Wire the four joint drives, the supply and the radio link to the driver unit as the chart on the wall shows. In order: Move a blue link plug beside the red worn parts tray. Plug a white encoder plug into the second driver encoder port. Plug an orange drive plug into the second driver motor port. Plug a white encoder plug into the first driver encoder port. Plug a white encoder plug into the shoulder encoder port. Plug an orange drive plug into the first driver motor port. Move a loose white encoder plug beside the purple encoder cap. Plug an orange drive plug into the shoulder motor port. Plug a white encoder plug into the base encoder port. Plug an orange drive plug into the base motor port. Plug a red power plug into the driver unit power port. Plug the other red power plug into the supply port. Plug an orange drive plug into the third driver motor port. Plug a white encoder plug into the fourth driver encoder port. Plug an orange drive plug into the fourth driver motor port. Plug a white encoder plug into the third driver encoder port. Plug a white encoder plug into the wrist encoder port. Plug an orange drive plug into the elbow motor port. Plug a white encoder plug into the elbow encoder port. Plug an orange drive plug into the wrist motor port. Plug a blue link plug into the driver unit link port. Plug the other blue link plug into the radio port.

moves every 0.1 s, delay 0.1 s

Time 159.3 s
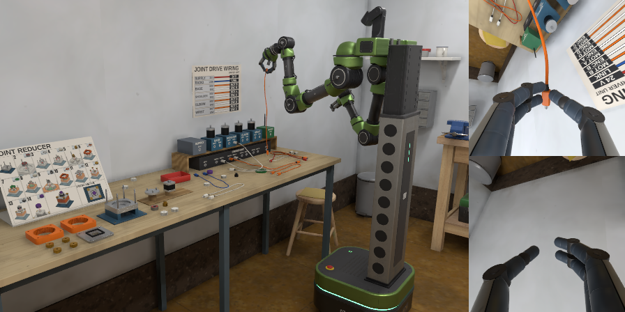C514 R677587968474560576415523453023t500480645i512520646m488520646e705617861 L551523891488577563404474512006t500511644i512489646m488487646e589565834

L502549467496491497500
L500548464496491497500
L498547463495490496500
L496547462494490495500
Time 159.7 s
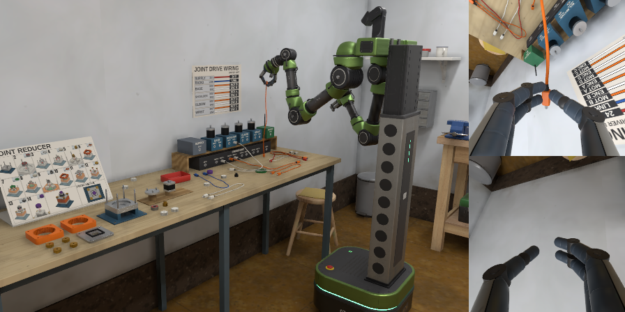C514 R678587968474559576415523453023t500480645i512520646m488520646e705617861 L551542879484580558402478502006t500511644i512490646m488487647e594580826

L495547461494489495500
L492547459493489495500
L490547458493488495500
L487546456493488495500
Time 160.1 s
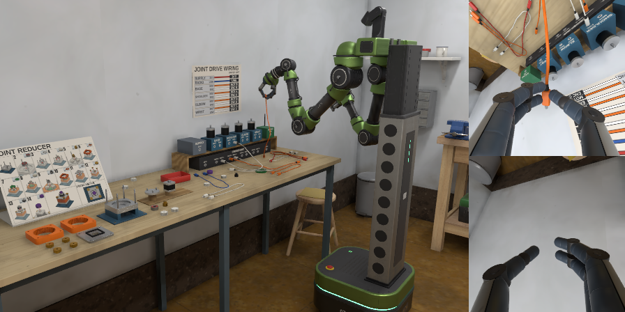C514 R677587968474559576415523453023t500480645i512520646m488520646e705617861 L549559865481585549402484490006t500511644i512490646m488487647e597592815

L484546456493487494500
L481545456493487494500
L479544457492487493500
L476544458492486493500
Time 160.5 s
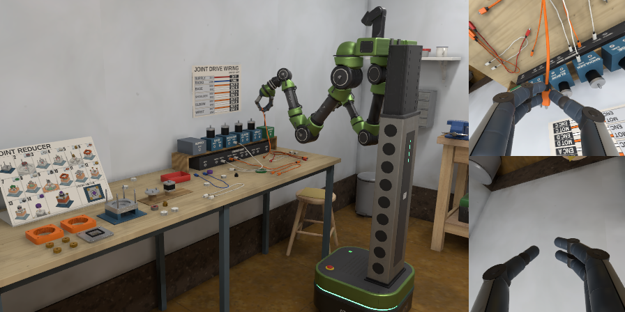C514 R677586968474559576415523453023t500480645i512520646m488520646e705617861 L542576849481590539404490476006t500511644i512489646m488487647e601601804

L473544460492486493500
L471545463492486494500
L469544465492487494500
L467544469493487494500
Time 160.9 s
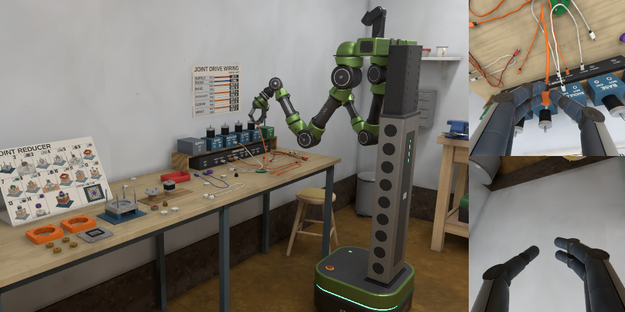C514 R677586968474559576415523453023t500480645i512520646m488520646e705617861 L532593835483595526408495460006t500511644i512489646m488487647e602606794

L465543472493487494500
L464543476493488494500
L463542480494489495500
L461542484494490495500
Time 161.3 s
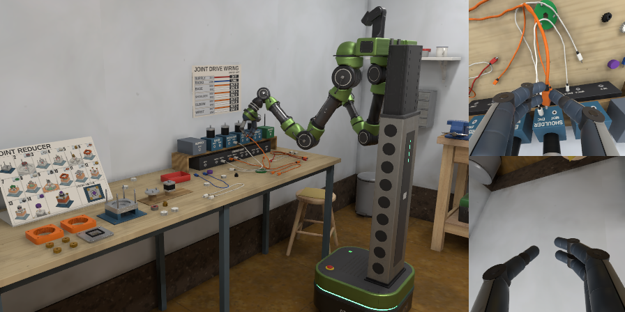C514 R677586968474559576415523453023t500480645i512520646m488520646e705617861 L521607826488598517415498448006t500511644i512489646m488487647e600606790

L460541488495490496500
L459540491495490496500
L459540494495491496500
L459541497495493495500
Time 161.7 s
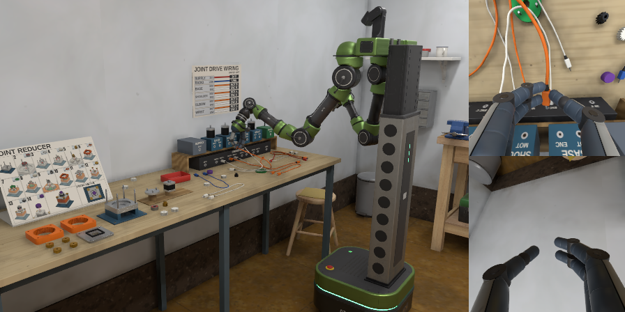C514 R677586968474559576415523453023t500480645i512520646m488520646e705617861 L504625821494600508423500436006t500511644i512489646m488487647e593603790

L462542500495494495500
L470539501496495496500
L477533501
L485524501
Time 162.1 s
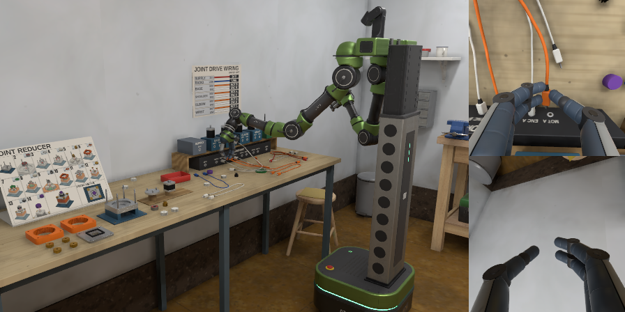C514 R677586968474559576415523453023t500480645i512520646m488520646e705617861 L491640820500600501428501431006t500511644i512489646m488487647e582594793

L491515501
L496507500
L499502500
hold
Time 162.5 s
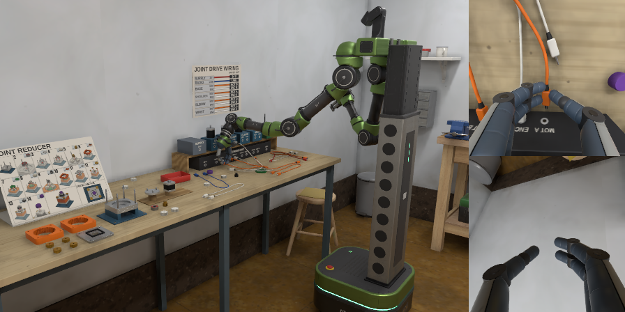C514 R677586968474559576415523453023t500480645i512520646m488520646e705617861 L488646821500600501428501430006t500511644i512489646m488487647e578590795

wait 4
L501499500
hold
hold
L499499502
L497499505501501501500
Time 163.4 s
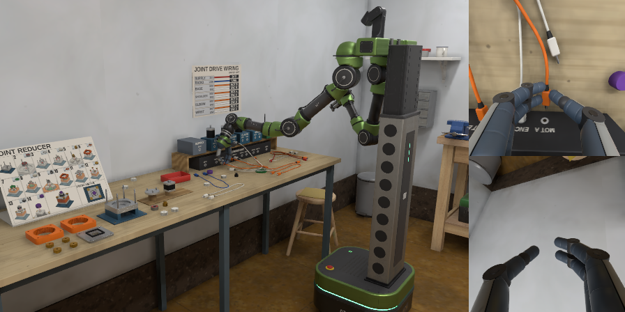C514 R677586968474559576415523453023t500480645i512520646m488520646e705617861 L488646821500600501428500430006t500511644i512489646m488487647e579590795

L494500508501502502500
L492500509501502502500
L491499509501502502500
L493498507
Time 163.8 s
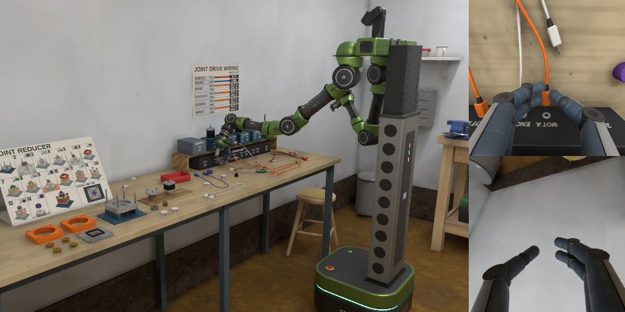C514 R677586968474559576415523453023t500480645i512520646m488520646e705617861 L485646824498600502427500432006t500511644i512489646m488487647e577589796

L495499505501501501500
L496498504501500501500
L497499503502500502500
L497498503502500502500
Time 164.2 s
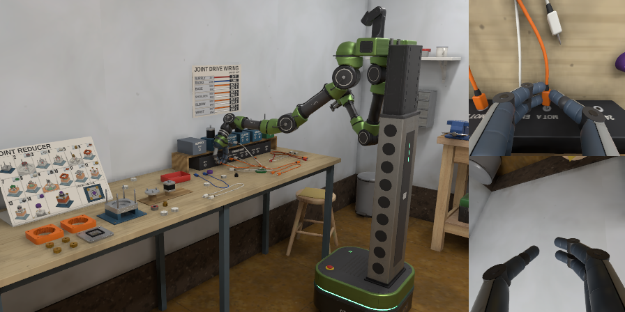C514 R677586968474559576415523453023t500480645i512520646m488520646e705617861 L483646826497600503426500432006t500511644i512489646m488487647e575586797

L498498502502500502500
hold
hold
hold
L498498502503500502500
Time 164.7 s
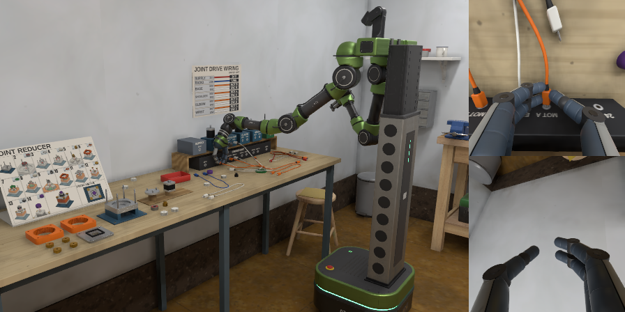C514 R677586968474559576415523453023t500480645i512520646m488520646e705617861 L482646826495600505426500432006t500511644i512489646m488487647e575586797

L497497503504500504500t500487495i500511496m500512495
L496496504505500505500
L495496505504500504500
L494496506t500487494i500512495
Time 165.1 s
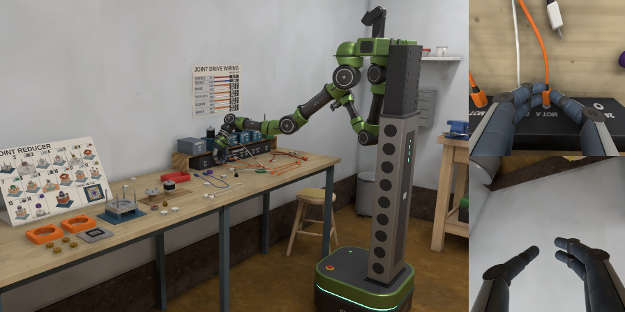C514 R677586968474559576415523453023t500480645i512520646m488520646e705617861 L482646827493599508426500432006t500511644i512489646m488487647e576588796

L493496507
L493495507
L496495505
L496496505
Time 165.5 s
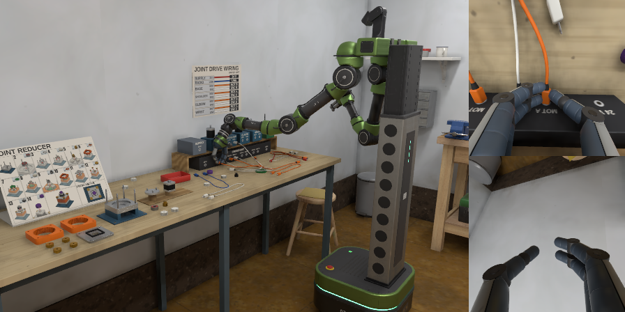C514 R677586968474559576415523453023t500480645i512520646m488520646e705617861 L481646828492599509426500432006t500511644i512489646m488487647e576587796

L496498504
L498498503
L500498501
L501499500
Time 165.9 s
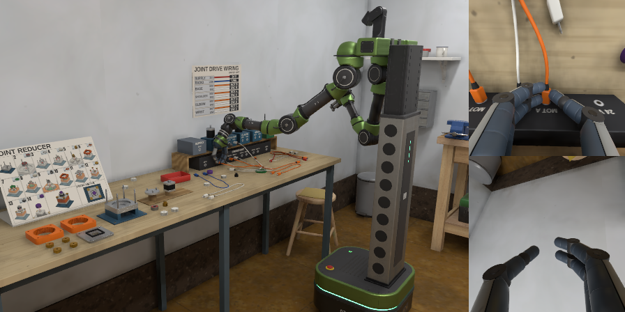C514 R677586968474559576415523453023t500480645i512520646m488520646e705617861 L481646828492599509426500432006t500511644i512489646m488487647e576587796

L502500499
hold
L502500500
hold
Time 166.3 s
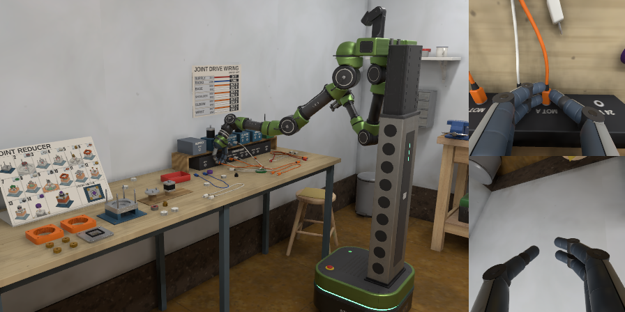C514 R677586968474559576415523453023t500480645i512520646m488520646e705617861 L481646828491599510426500432006t500511644i512490646m488487647e577588796

hold
Lt500489495i500510496m500511495
Lt500497498i500502498m500504497
Lt500506500i500493500m500496499
Lt500509501i500490501m500493500
Lt500509502i500490502m500492501
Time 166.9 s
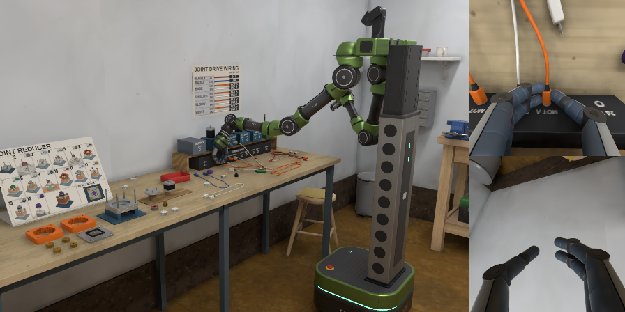C514 R677586968474559576415523453023t500480645i512520646m488520646e705617861 L481646828491599510426500432011t500514644i512487645m488486646e577589796

Li500494501m500495501
Lt500502500i500498500
hold
L503494497
L506484495
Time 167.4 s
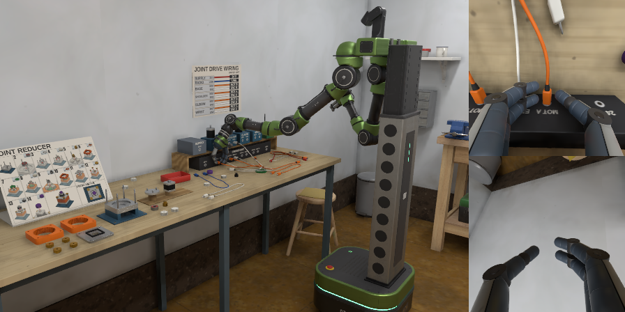C514 R677586968474559576415523453023t500480645i512520646m488520646e705617861 L481646828491599510426500432024t500521645i512480646m488480647e577589796

L511473490500497500500
L517463485499491499500
L522458480498485498500t500500501
L525455478498481497500
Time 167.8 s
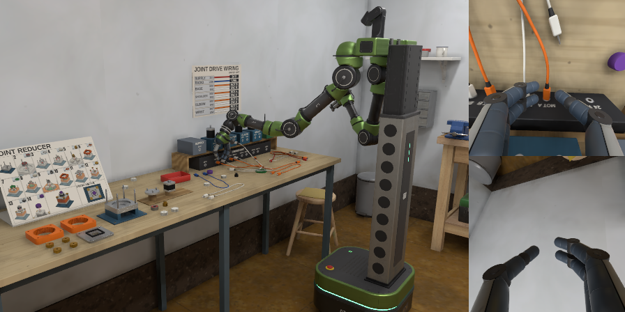C514 R677586968474559576415523453023t500480645i512520646m488520646e705617861 L485638825490599510429500429024t500521645i512480646m488480647e580592794

L527459475498480496500
L529466472498479496500
L527486473498479496500
L522514477498480496500
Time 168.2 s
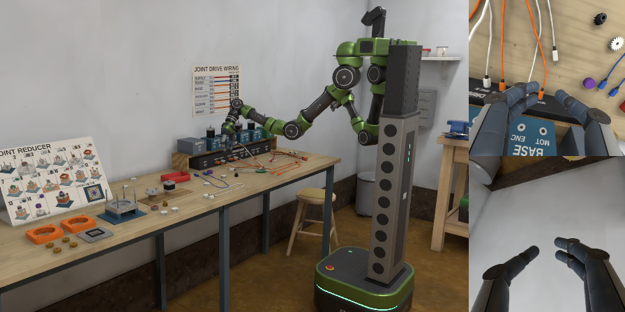C514 R677586968474559576415523453023t500480645i512520646m488520646e705617861 L494623816492599505448500415024t500521646i512480646m488480647e582594792

L515533482498483497500
L510536486498489498500
L507526491499494499500
L504513495
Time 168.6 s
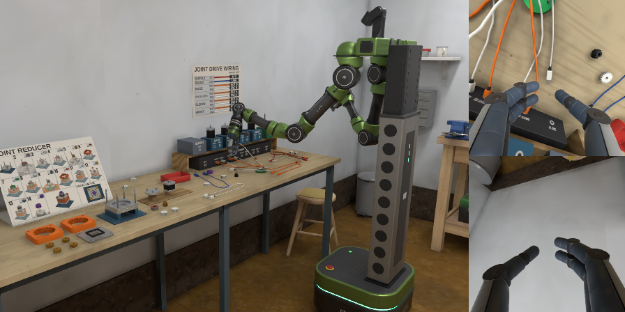C514 R677586968474559576415523453023t500480645i512520646m488520646e705617861 L500631809494600502468500405024t500521646i512480646m488480647e585598790

hold
hold
hold
L502506499500501500500
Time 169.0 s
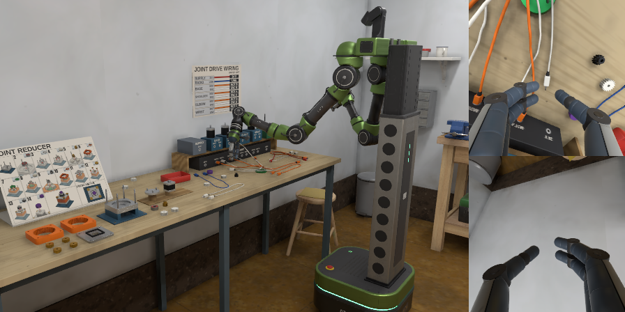C514 R677586968474559576415523453023t500480645i512520646m488520646e705617861 L501635807495600501469500405024t500521646i512480646m488480647e586599789

L502515499500502500500
L503525498500503499500
L503529498500504499500
L503528498
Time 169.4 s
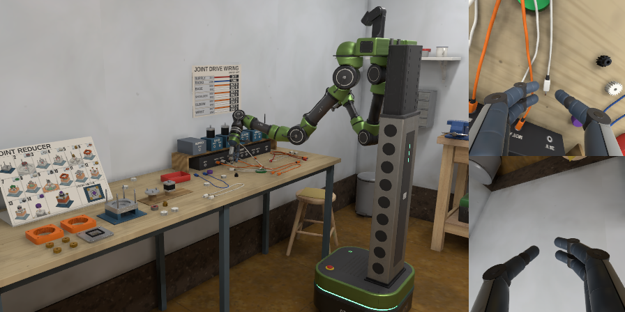C514 R677586968474559576415523453023t500480645i512520646m488520646e705617861 L501641807495600501467500406024t500521646i512480646m488480647e587600788

L502523498
L501516499
L501511499
L501507500
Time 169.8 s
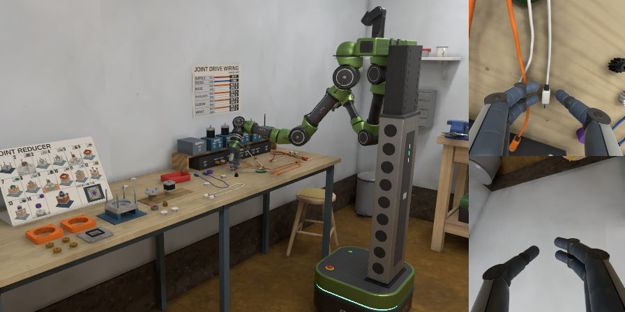C514 R677586968474559576415523453023t500480645i512520646m488520646e705617861 L502649807496600501465500406024t500521646i512480646m488480647e589601787

L501504500
hold
hold
hold
L501501500501501500500
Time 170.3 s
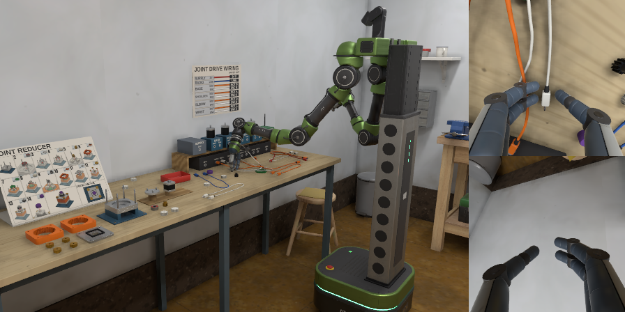C514 R677586968474559576415523453023t500480645i512520646m488520646e705617861 L502650807496600501465500406024t500521646i512480646m488480647e589601787

L500500500501501501500
L500501500t500500499
L500502500
hold
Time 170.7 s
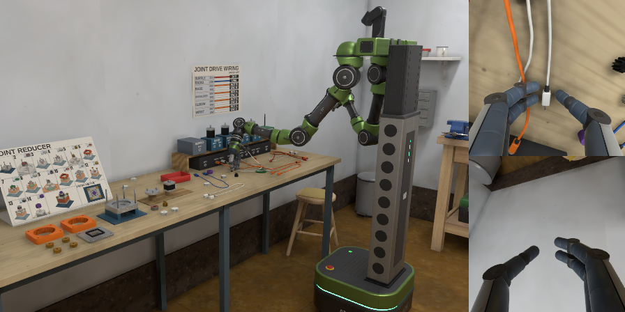C514 R677586968474559576415523453023t500480645i512520646m488520646e705617861 L501650807495600502464500407024t500521645i512480646m488480647e589601787

hold
Li500499501
Lt500497499i500501500m500504499
Lt500492498i500506499m500508498
Lt500487495i500509497m500511496
Lt500491497i500508498m500508497
Lt500495499m500505499
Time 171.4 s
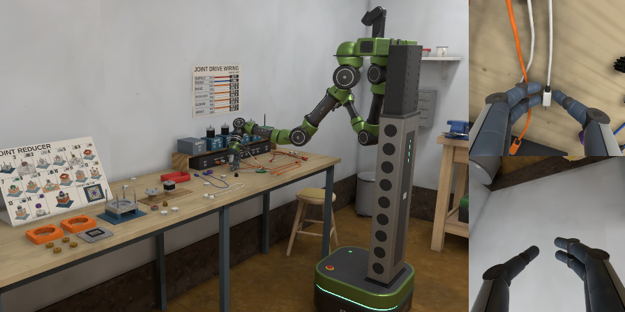C514 R677587968474559576415523453023t500480645i512520646m488520646e705617861 L501651807495600502464500407012t500515643i512484645m488486645e589601787

Lt500500501i500501501m500502500
Lt500499501
Lt500498500m500503500
Li500502500
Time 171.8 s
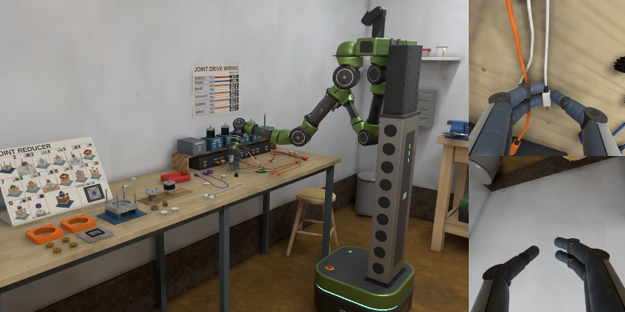C514 R677586968474559576415523453023t500480645i512520646m488520646e705617861 L501651807495600502464500407009t500513643i512487645m488487645e589601787

Lt500497499m500504499
hold
Li500503500
L501498499t500495498i500504499m500505498
L501489499t500490496i500507498m500509497
L501477499i500507497
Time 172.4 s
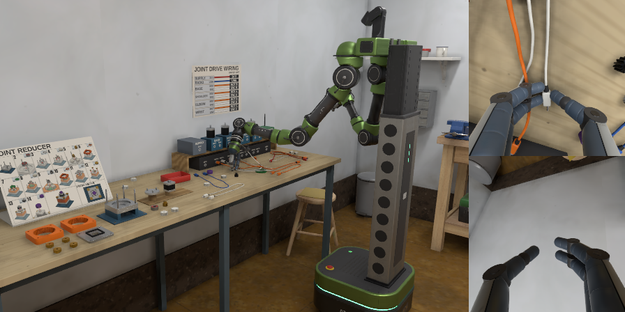C514 R677586968474559576415523453023t500480645i512520646m488520646e705617861 L501651807495600502464500407008t500513643i512488645m488488645e589601787

L501461500500502502500t500490496i500507497
L502449501499504504500m500510496
L508441502499506507500i500507497
L514438503499508509500
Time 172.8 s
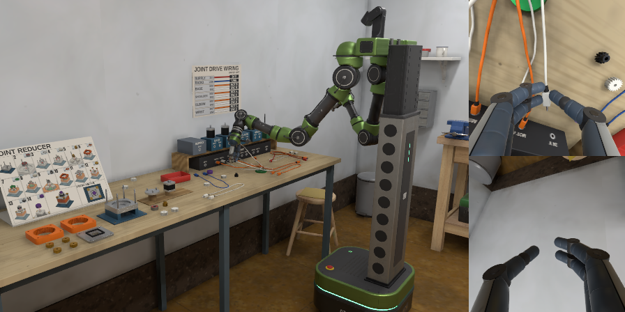C514 R677586968474559576415523453023t500480645i512520646m488520646e705617861 L502636807492600502461499408006t500512643i512489645m488488646e589601787

L523440504499510511500
L531443506498511511500
L541450509498511510500
L547456510498512509500
